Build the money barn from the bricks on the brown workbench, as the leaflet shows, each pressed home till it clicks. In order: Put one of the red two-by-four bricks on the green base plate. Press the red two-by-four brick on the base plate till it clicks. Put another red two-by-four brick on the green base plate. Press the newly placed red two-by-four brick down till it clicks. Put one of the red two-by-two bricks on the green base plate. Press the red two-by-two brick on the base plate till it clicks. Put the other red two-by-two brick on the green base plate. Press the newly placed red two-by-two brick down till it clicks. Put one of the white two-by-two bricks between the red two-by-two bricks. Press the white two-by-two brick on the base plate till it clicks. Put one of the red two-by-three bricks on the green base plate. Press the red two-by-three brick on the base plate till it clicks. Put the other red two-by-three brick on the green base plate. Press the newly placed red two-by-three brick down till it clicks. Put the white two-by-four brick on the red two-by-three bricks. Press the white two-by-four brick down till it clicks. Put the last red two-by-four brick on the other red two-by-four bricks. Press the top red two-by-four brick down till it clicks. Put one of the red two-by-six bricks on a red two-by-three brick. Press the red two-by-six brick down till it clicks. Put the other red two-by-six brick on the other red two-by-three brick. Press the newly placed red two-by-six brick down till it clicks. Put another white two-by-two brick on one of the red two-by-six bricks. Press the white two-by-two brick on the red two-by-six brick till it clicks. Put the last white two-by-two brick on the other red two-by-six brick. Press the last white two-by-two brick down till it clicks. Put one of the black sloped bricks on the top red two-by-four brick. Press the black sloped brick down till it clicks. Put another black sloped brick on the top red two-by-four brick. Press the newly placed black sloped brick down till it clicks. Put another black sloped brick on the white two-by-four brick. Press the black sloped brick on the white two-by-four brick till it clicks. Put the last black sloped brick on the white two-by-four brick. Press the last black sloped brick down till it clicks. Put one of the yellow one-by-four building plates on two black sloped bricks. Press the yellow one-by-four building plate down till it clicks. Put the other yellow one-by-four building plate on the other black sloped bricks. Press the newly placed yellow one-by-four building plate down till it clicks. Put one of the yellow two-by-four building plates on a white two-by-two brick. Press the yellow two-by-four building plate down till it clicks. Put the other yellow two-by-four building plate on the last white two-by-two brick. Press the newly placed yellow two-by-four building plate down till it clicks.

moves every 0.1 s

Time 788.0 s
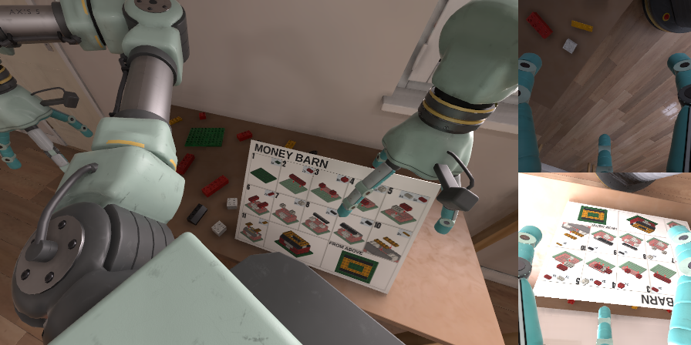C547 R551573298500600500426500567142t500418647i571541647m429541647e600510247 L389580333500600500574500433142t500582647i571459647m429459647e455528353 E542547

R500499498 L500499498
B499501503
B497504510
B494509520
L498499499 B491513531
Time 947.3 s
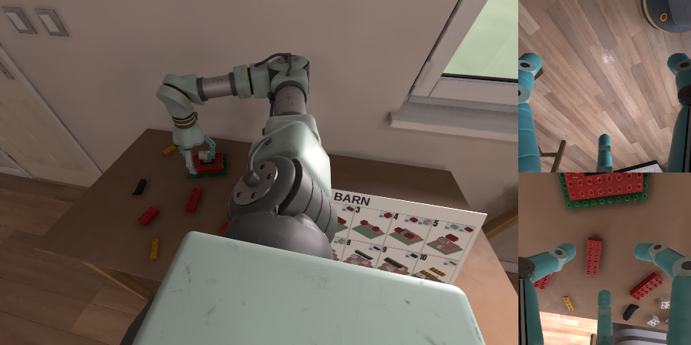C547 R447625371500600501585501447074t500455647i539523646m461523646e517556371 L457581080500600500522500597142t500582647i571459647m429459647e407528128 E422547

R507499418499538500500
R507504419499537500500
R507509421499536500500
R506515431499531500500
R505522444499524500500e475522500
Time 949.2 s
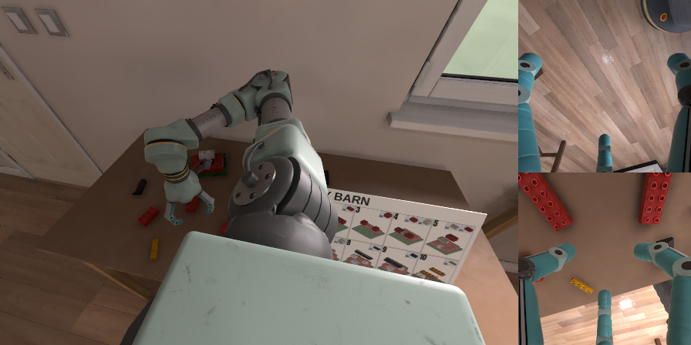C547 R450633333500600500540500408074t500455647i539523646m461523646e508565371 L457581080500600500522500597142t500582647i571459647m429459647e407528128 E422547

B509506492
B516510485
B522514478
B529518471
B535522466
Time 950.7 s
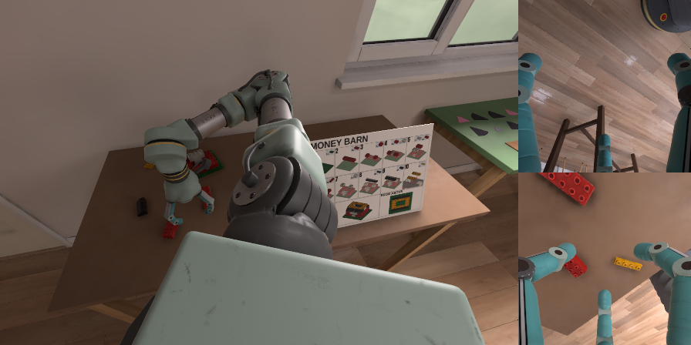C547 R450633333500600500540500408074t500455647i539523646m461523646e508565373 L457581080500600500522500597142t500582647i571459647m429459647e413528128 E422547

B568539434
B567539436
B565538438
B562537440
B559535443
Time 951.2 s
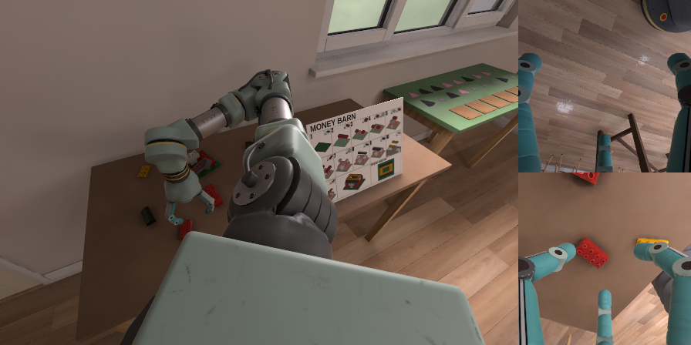C547 R450633333500600500540500408074t500455647i539523646m461523646e509565373 L457581080501600500522500597142t500582647i571459647m429459647e413528128 E422547

B555533447
B550530452
B545527457
B539524462
B534521467
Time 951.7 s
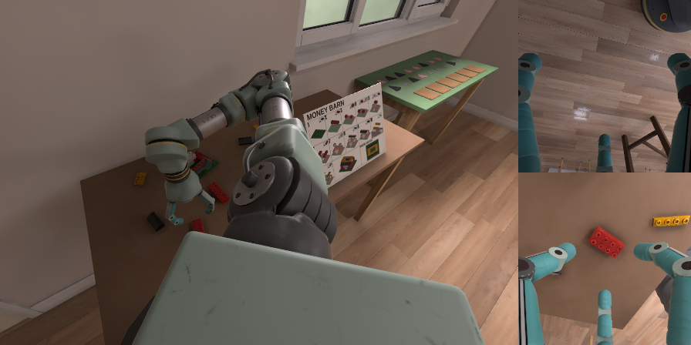C547 R451633333500600500540500408074t500455647i539523646m461523646e509564373 L458581080501600500522500597142t500582647i571459647m429459647e411528128 E422547

B527517473
B521513480
B513509486
B507504493
hold
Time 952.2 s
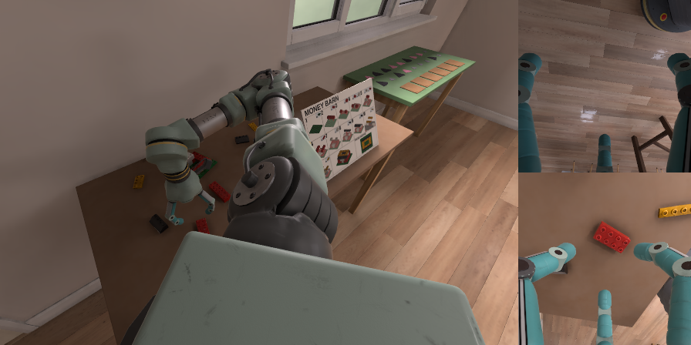C547 R451633333500600500540500408074t500455647i539523646m461523646e509564372 L458581080501600500522500597142t500582647i571459647m429459647e408528128 E422547

hold
hold
hold
hold
hold
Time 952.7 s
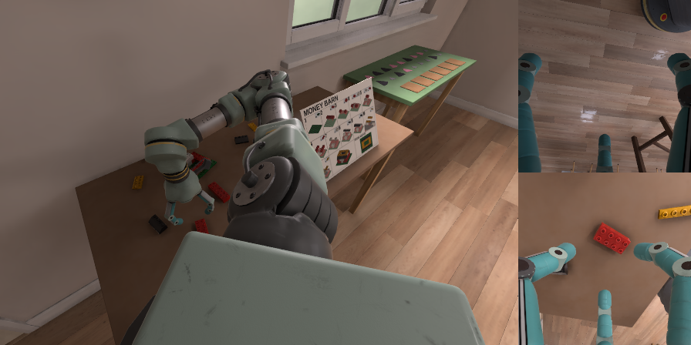C547 R450633333500600500540500408074t500455647i539523646m461523646e508565371 L457581080500600500522500597142t500582647i571459647m429459647e407528128 E422547

hold
hold
R504513502t500502500i499499501m501499501
R506526504500501500500t500505500i496498501m504498501 L501499500
R507537505m504498500
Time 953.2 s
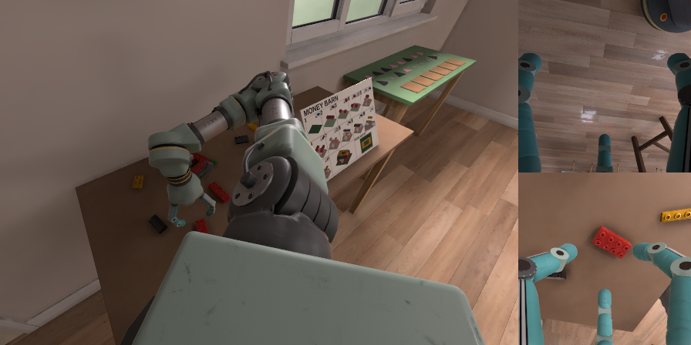C547 R451638333500600500539500408070t500458647i537521647m463521647e508565371 L457581080500600500522500598142t500582647i571459647m429459647e407528128 E422547

R506536504500502500500t500505500i496498500m505497500
R504525502t500505500i495497500m505497500
Rt500501500i499499500m501499500
Rt500506499i492495498m507496498
Rt500502500i498499500m502499500
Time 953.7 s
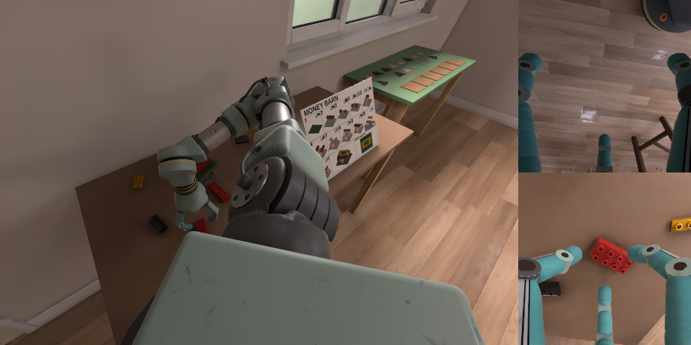C547 R452647334500600500538500408056t500464646i531518646m469518646e509568371 L457581080500600500522500597142t500582647i571459647m429459647e407528128 E422547

Rt500505499i493496499m506496499
Rt500499501i501501501m499501501
R500502500t500499500i501501500
R500506500
R500514500500499500500
R501520500
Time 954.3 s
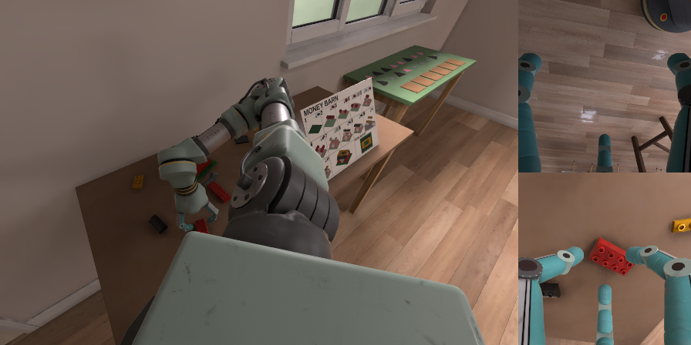C547 R452648334500600500538500408055t500464646i531518646m469518647e508569371 L457581080500600500522500597142t500582647i571459647m429459647e407528128 E422547

R501524500
R501523499
R501517500
hold
hold
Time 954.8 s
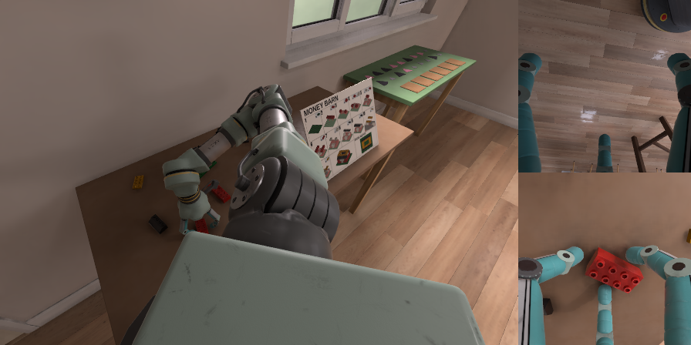C547 R452657334500600500539500408056t500464646i531518646m469518647e507573370 L457581080500600500522500597142t500582647i571459647m429459647e407528128 E422547

hold
hold
Rt500513500i492495501m509495500
hold
Ri491495500m509495500
Ri493496499m506496500
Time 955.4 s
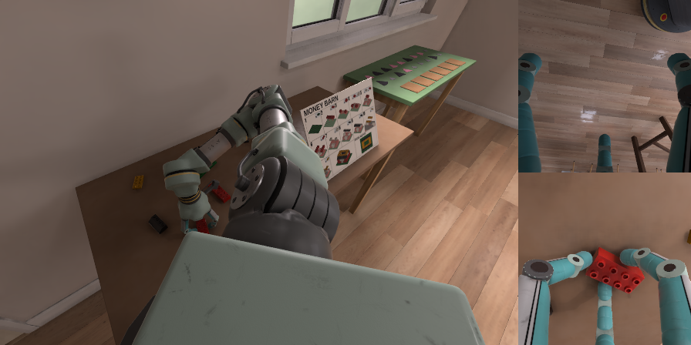C547 R452657334500600500539500408036t500476646i524514647m477514647e507573370 L457581080500600500522500597142t500582647i571459647m429459647e407528128 E422547

hold
Rt500501500i494497499m505497499
Rt500502500i492496498m507496498
Rt500503500i489495497m509495497
Rt500504499i488495496m511495496
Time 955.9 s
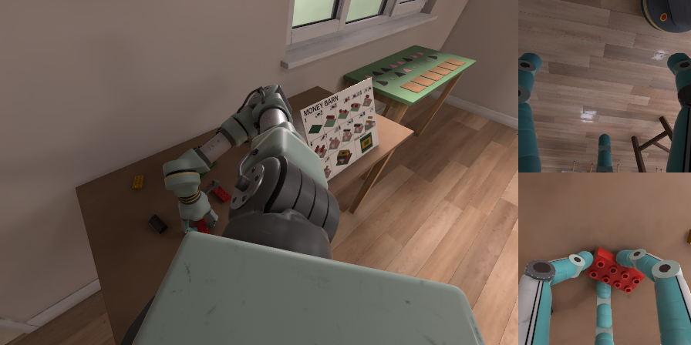C547 R452657334500600500539500408033t500476647i521512647m478511647e507573370 L457581080500600500522500597142t500582647i571459647m429459647e407528128 E422547

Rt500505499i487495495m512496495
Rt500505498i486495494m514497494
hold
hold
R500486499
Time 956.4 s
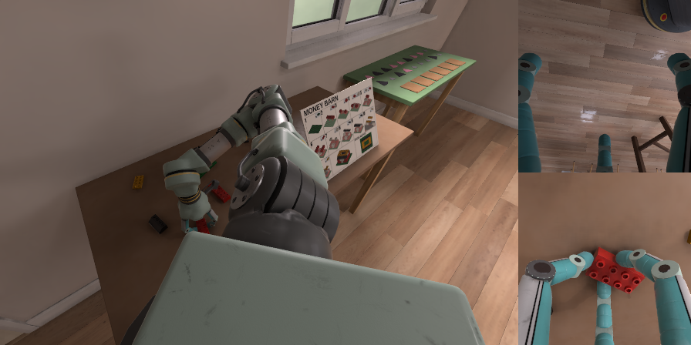C547 R452657334500600500539500408032t500477647i521511647m479511647e507573370 L457581080500600500522500597142t500582647i571459647m429459647e407528128 E422547

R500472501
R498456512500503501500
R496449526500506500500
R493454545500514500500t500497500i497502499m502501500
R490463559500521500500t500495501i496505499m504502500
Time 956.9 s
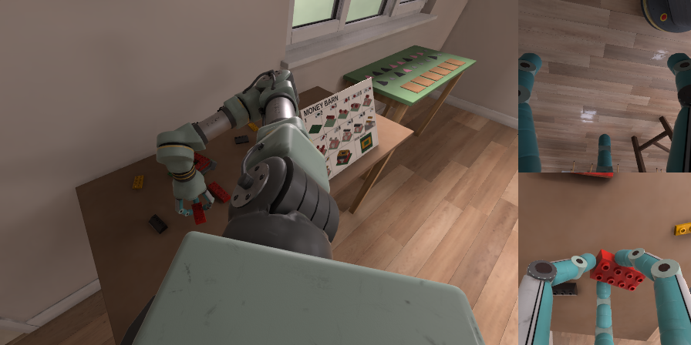C547 R450640343500600500530500405031t500479646i522510647m478511647e511565371 L457581080500600500522500597142t500582647i571459647m429459647e407528128 E422547

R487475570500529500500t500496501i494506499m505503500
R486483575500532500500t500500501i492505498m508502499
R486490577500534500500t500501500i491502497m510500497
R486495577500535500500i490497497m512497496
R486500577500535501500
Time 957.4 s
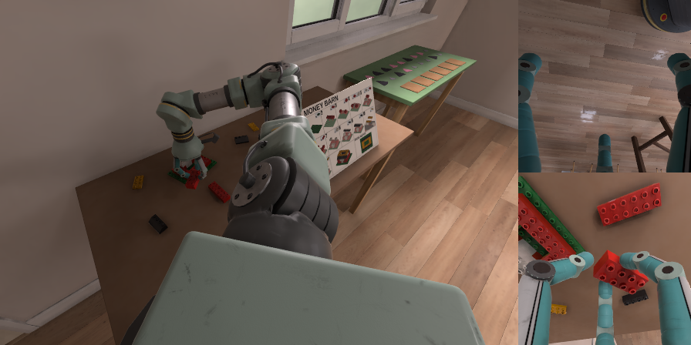C547 R444635374500600500484500401034t500477647i521516647m478514648e513560371 L457581080500600500522500597142t500582647i571459647m429459647e407528128 E422547

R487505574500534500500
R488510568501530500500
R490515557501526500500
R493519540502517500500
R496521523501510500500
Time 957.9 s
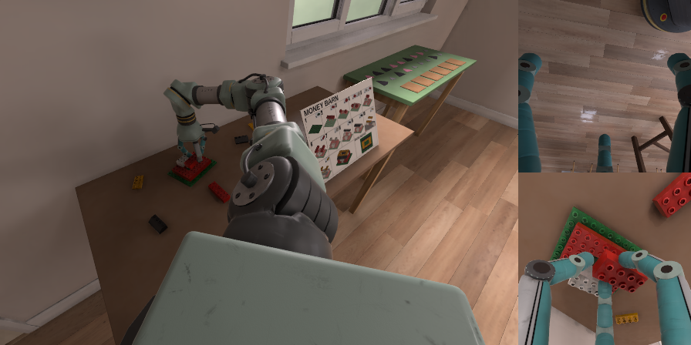C547 R440640399500600499448499414033t500477647i522515647m479513648e504567371 L457581080500600500522500597142t500582647i571459647m429459647e407528127 E422547

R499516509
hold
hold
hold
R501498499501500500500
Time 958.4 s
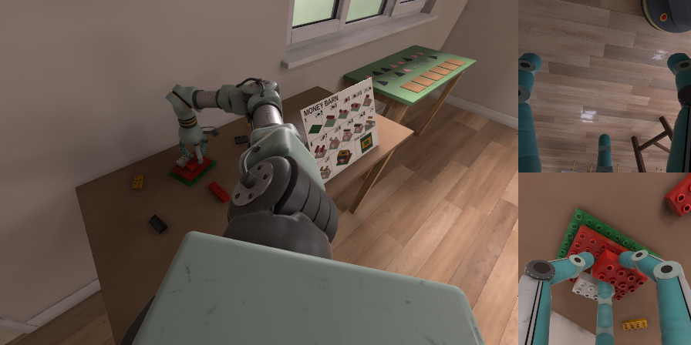C547 R440644400500600500447500415033t500477647i522515647m479513648e502570370 L457581080500600500522500597142t500582647i571459647m429459647e407528127 E422547

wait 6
R501498499
hold
hold
R502499501498498502500
R503499503495496504500
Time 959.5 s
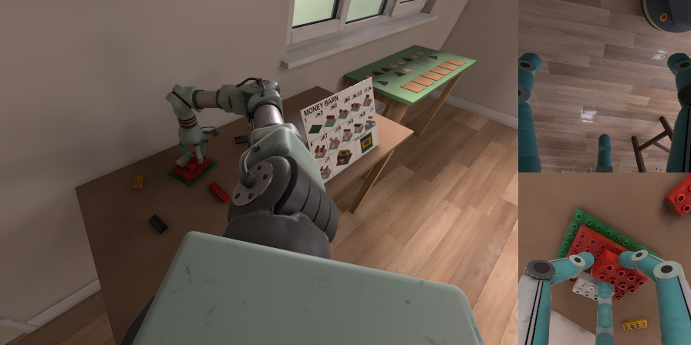C547 R440644400500600500447500415033t500477647i522515647m479513648e502570370 L457581080500600500522500597142t500582647i571459647m429459647e407528128 E422547

R504500505493495506500
R504500505493495506500
R503506504
R502511502
R501513499
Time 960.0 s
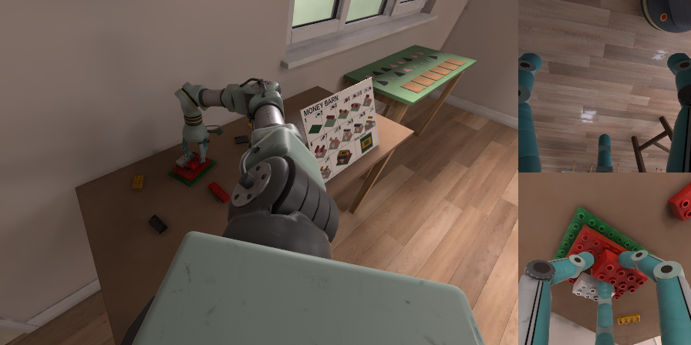C547 R440646402494599492452490413033t500477647i522514647m479513648e502571370 L457581080500600500522500597142t500582647i571459647m429459647e407528127 E422547

R501511499
R500508499e496500499
R500505499e495499500
R501502499e497499500
hold
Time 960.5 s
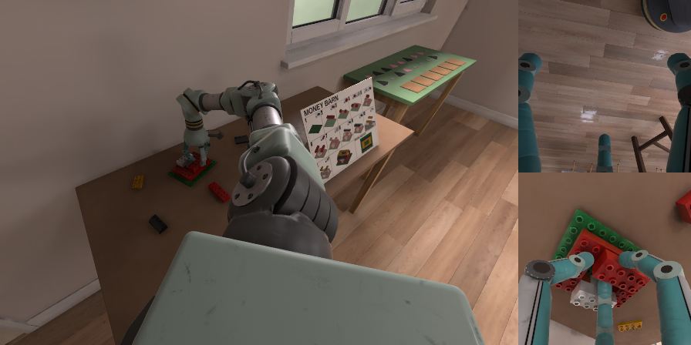C547 R440649402494599492452490413033t500477647i522514647m479513648e501571370 L457581080500600500522500597142t500582647i571459647m429459647e407528127 E422547

hold
R501499500
hold
R500499500
hold
hold
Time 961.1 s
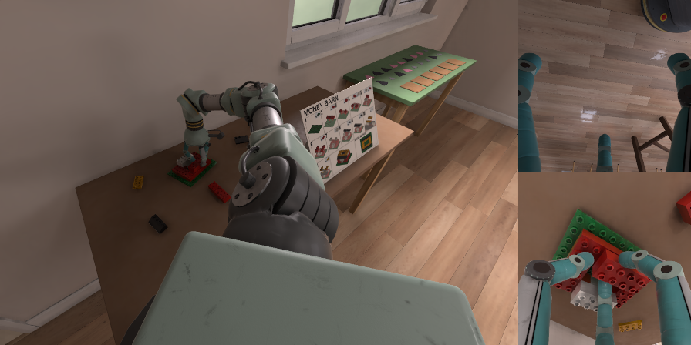C547 R440650402494599492452490413033t500477647i522514647m479513648e501571370 L457581080500600500522500597142t500582647i571459647m429459647e407528128 E422547

R501498499
Ri497495499m503498498
Ri495492498m504497497
Ri493491496m505497496
Ri490492495m507498496
Ri488496495m508500497
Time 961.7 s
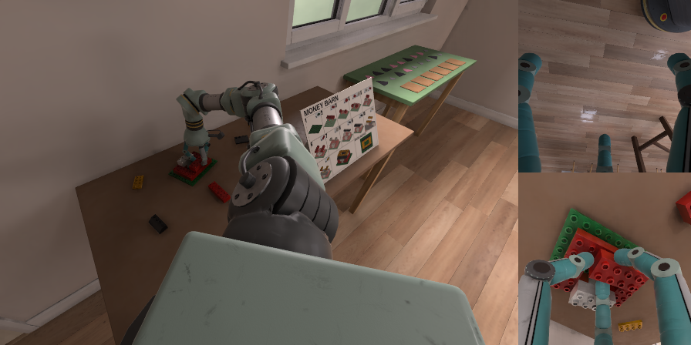C547 R440650402494599492452490413031t500477647i522507646m478509645e501571370 L457581080500600500522500597142t500582647i571459647m429459647e407528128 E422547

Ri491499498m506500499
R501498499i498502500m502500500
R501496499t500499500i502503501m499500500
R501492499t500497500i504503501m499500500
R500488499501500500500t500496500i504503500m498501499
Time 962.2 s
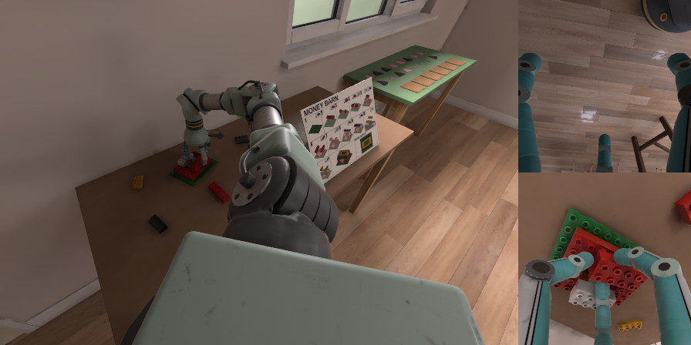C547 R440649402494599492452490413034t500476647i523508647m477510646e502571370 L457581080500600500522500597142t500582647i571459647m429459647e407528127 E422547

R499485496505500497500t500494500i505503500m497502500
R497485492508500494500t500494500i505505500m496504500
R494487488508500494500t500495500i503505500m497504501
R493491486i501504500
R494494489i500503500m499502501
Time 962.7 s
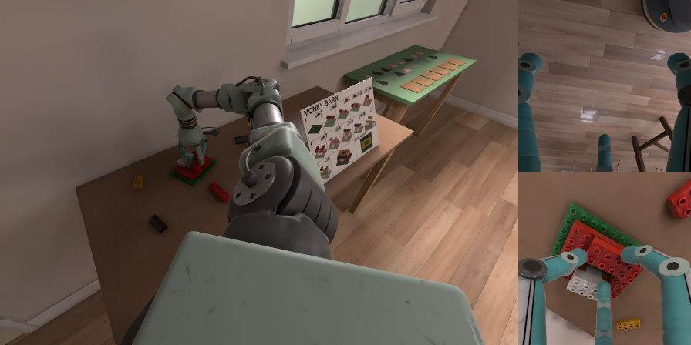C547 R439644399499600500452500412047t500468647i528514647m473514646e502569371 L457581080500600500522500597142t500582647i571459647m429459647e407528128 E422547

hold
R500498498
Rm500501500
hold
Rt500502500i498499500m501500500
Rt500508503i493497502m506496502
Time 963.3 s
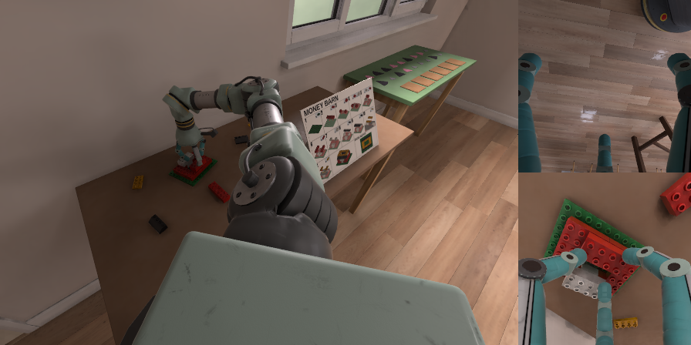C547 R438644398500600500452500412047t500469647i527515647m473516647e501569371 L457581080500600500522500597142t500582647i571459647m429459647e407528128 E422547

Rt500508503
Rt500509502i493497501m506496501
Rt500514498i493495500m508496500
Rt500516497i492495499m509495499
Rt500514497i492495499m509495499
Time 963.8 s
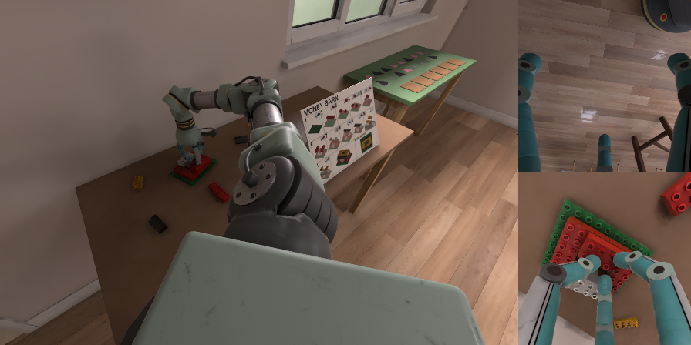C547 R438644398500600500452500412017t500488647i517509648m484509648e502569371 L457581080500600500522500597142t500582647i571459647m429459647e407528128 E422547

Rt500508498i491495498m510494498
Ri490495498m510495497
Ri492496498
Rm504498498
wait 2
R502503500
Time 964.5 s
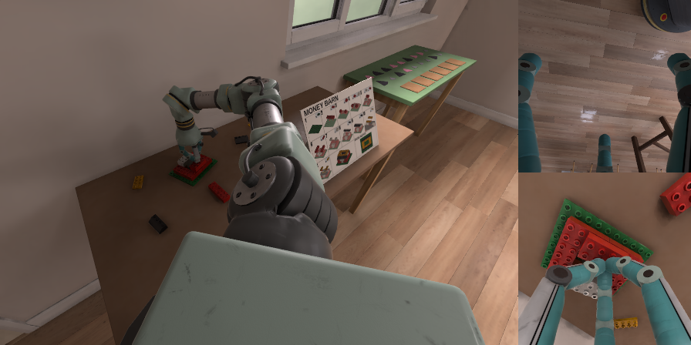C547 R438644398500600500452500412000t500493646i507505647m492505646e502569371 L457581080500600500522500597142t500582647i571459647m429459647e407528128 E422547

R503508501
R504514501
R503518500
R502519499i497498499m503498499
R502522499i496496498m505496499
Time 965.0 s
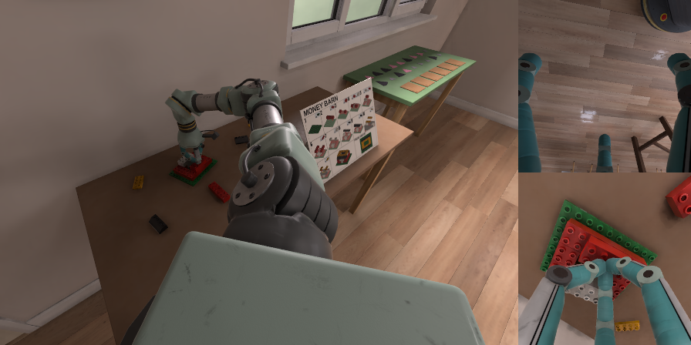C547 R438647399499600501452500412000t500494645i507505646m493505646e501570371 L457581080500600500522500597142t500582647i571459647m429459647e407528128 E422547

R502520499i496496497m506494498
R502518499i495495497m506493499
R502511499t500501501i497498498
R502502499t500500502i498499499m505493499
R502501499
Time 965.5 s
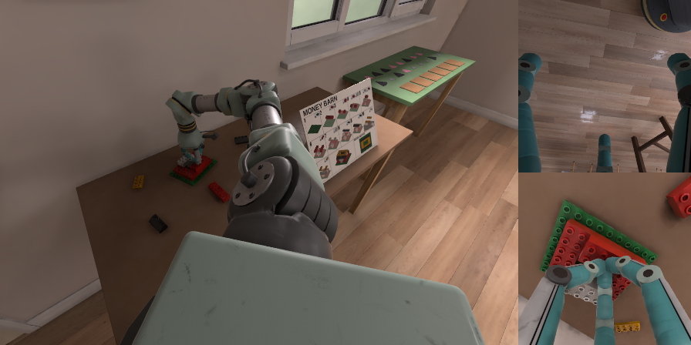C547 R438647400499600501452500412000t500494646i508504646m495503646e500570371 L457581081500600500522500597142t500582647i571459647m429459647e406528129 E422547

Rt500501500i498499499m500500499
R502502499t500500499
hold
Ri497498499
Rt500501500i495497498
R503497498t500490501i508505500m492505500
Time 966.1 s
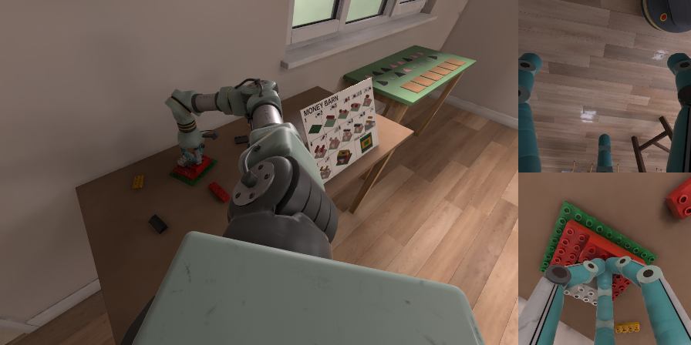C547 R438646398499600500452500412000t500493646i507504646m493504646e501570371 L457581080500600500522500597142t500582647i571459647m429459647e407528128 E422547

R505488495500498500500t500486500i517510500m484509500
R511481487500491500500t500475500i523513500m477513500
R519479477500480500500t500475500i525514500m475514500
R527485466500468500500t500472501i524514501m475514501
R533492459500457500500t500479500i517510500
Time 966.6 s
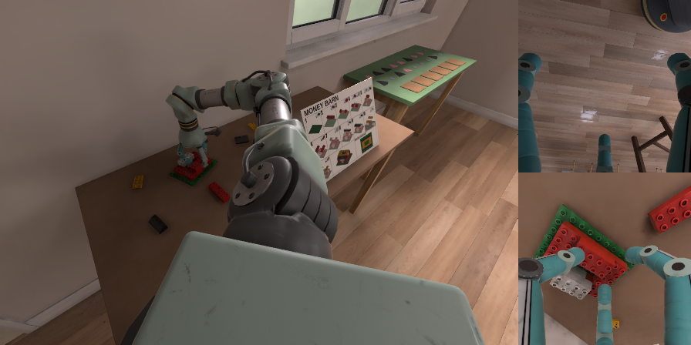C547 R443641392500600500469500405062t500462647i534520647m466519646e509564371 L457581080500600500522500597142t500582647i571459647m429459647e407528127 E422547

R535498457500450500500i510506500
R534502458499446499500
R531506462499446499500t500499500
R526509467499448500500
R521511474500455500500
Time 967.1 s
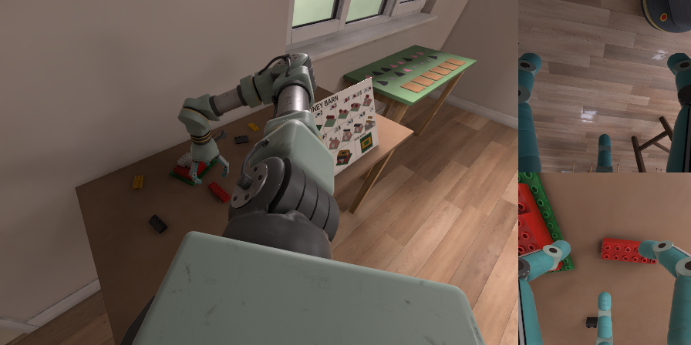C547 R456642376500600500541500409085t500449646i544525647m456525647e521555371 L457581080500600500522500597142t500582647i571459647m429459647e407528128 E422547

R515513482500465500500
R509511489500478500500
R505507495499489500500
hold
hold
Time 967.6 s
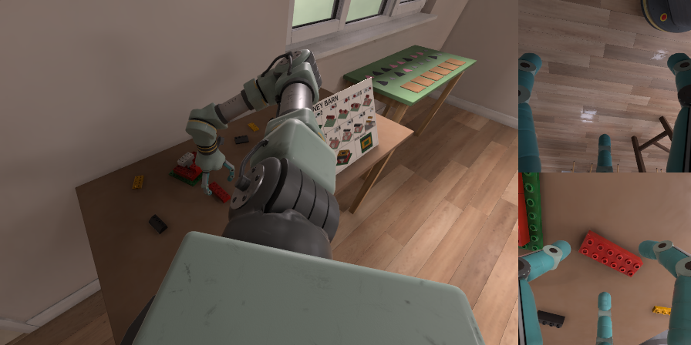C547 R460647371500600500569500428085t500449646i544525647m456525647e522554370 L457581080500600500522500597142t500582647i571459647m429459647e407528128 E422547

hold
R501504500
R501510500
R500518500
R500523500501500500500
